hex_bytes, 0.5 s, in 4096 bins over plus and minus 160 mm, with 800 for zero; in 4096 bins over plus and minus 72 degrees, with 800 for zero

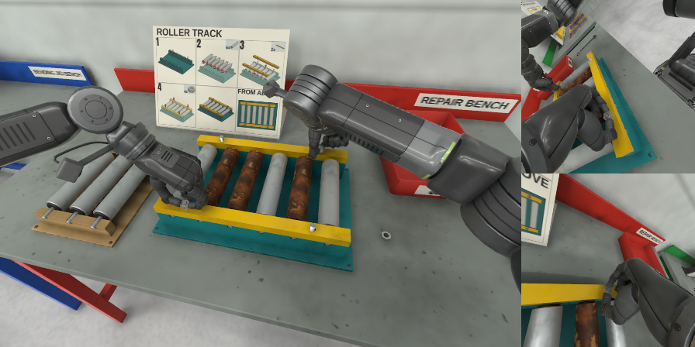R 134 387 453, 0 100 0, 67 0 74, 6, tips 17 30 106, 18 58 108, 6 43 72, -10 40 64, -21 39 57. L -160 387 295, 0 100 0, -98 0 22, 5, tips 18 -32 106, 18 -60 108, 7 -44 71, -10 -41 63, -21 -39 57. Base. Camera 456, -2 71 70, 100 3 0

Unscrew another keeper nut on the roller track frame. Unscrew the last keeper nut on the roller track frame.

80180E7FE809808625FFF80D8147FB80E7E77F68018027C58017FF7C78098077E0800811808804803626FFF8008008008008008008017FE7BD8027FC7C17FD7F67D0800800800
